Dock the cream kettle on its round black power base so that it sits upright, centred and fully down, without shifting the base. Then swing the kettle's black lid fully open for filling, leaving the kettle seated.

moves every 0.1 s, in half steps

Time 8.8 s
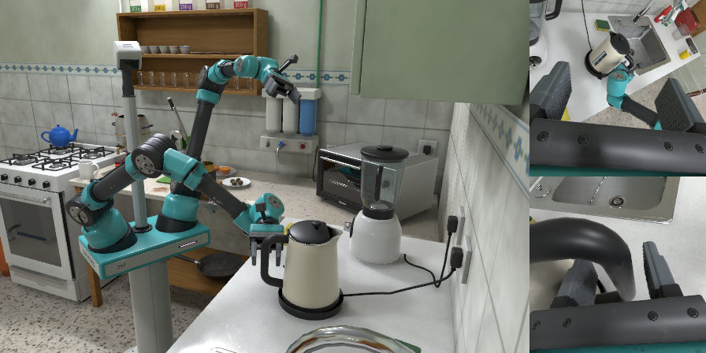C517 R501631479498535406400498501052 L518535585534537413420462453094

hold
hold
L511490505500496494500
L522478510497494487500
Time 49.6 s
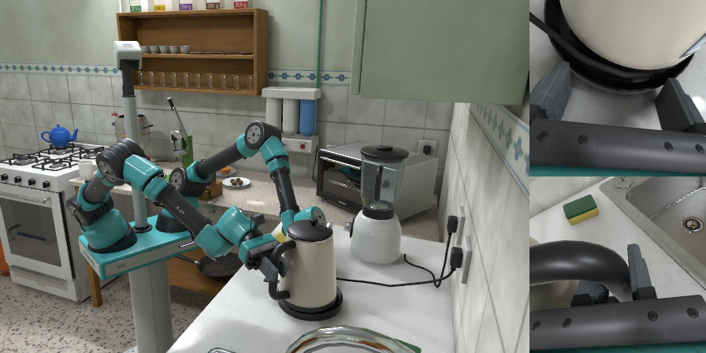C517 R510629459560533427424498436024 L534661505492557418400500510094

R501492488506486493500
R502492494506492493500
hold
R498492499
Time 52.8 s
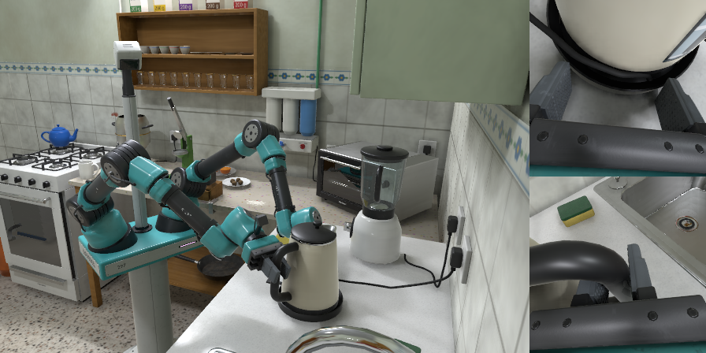C517 R511630459555532423419497441024 L533661505496557418400500505094

R500502500508500494500
R500502500
R500504500507502496500
hold
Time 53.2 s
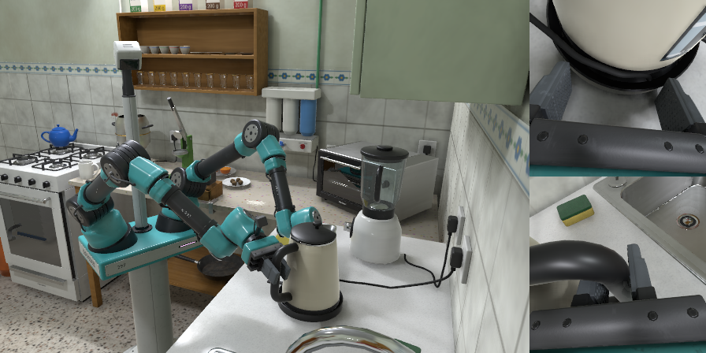C517 R511630459555533423419498441023 L533661505496557418400500505094

hold
hold
R502500501 L499492504494502500497
R501496502 L498486506485502500476
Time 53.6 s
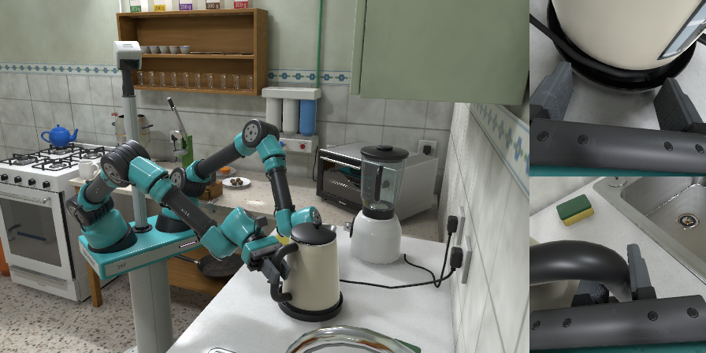C517 R511630459555534423419498441023 L533660505496554416400501505086

R501492502503500497500 L500484506483502501500
R502488501 L498484506483502501467
R500484500 L499486504481500501500
R500482500 L498486499479500500481
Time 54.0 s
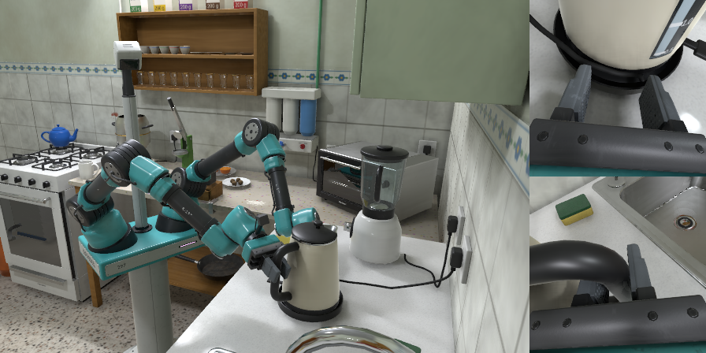C517 R511629459554534423419495441023 L533657506495542409400500506050

R500484500505500491500 L499488498481502501500
R500488500 L499490496481502501500
R500490500 L498492493483502501500
L498494493485502502500
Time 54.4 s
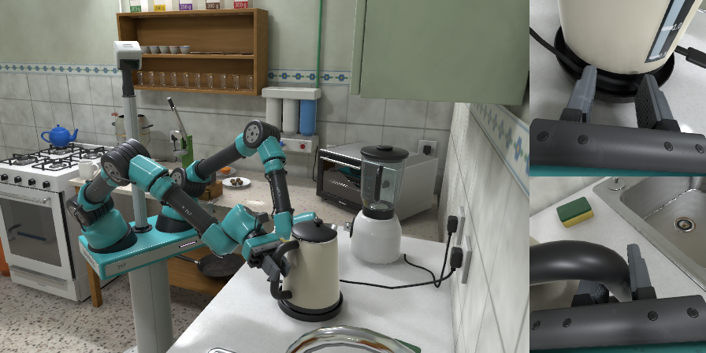C517 R511628459554533423419495441023 L532655505493529405400500508045

R501492502 L498498491487502501500
L499500489492500500500
L500500494496500501500
hold
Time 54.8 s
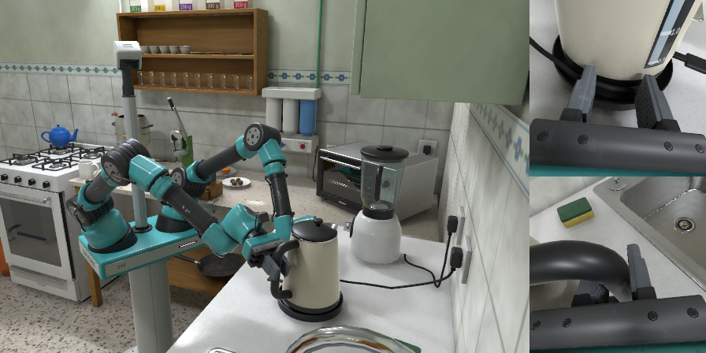C517 R511628459554533423419495441023 L532655503492524403400500508045

hold
hold
L498504499
L499512498
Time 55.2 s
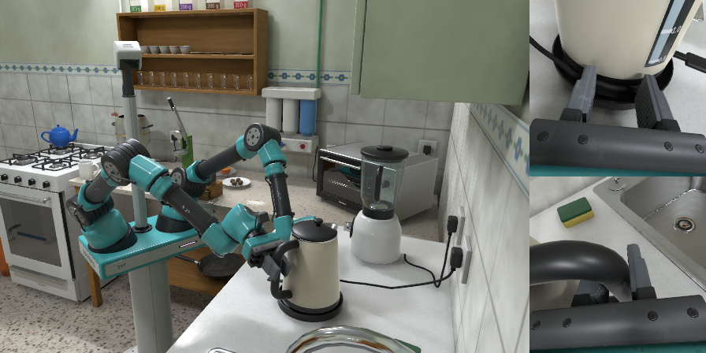C517 R511628459554533423419495441023 L532655503492524403400500508045

L501518498
L500516500
L500514500
L500514500
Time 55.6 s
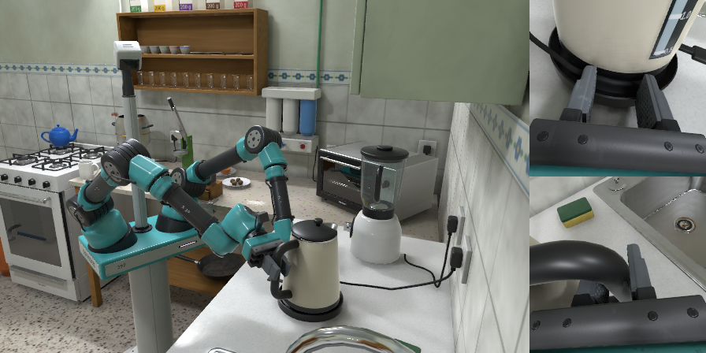C517 R511628459554533423419495441023 L532658503492524403400500508045

L502516501
L501516502500498500500
L501514504498496499500
L500514506496496499500
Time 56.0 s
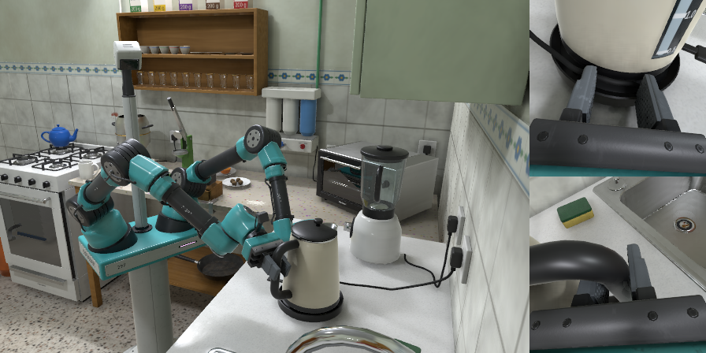C517 R511628459554533423419495441023 L532658503494525403400500506045

R499494502 L498512508496496499500
L498514508496494499500
L497514510496494501500
L497514510498494501500
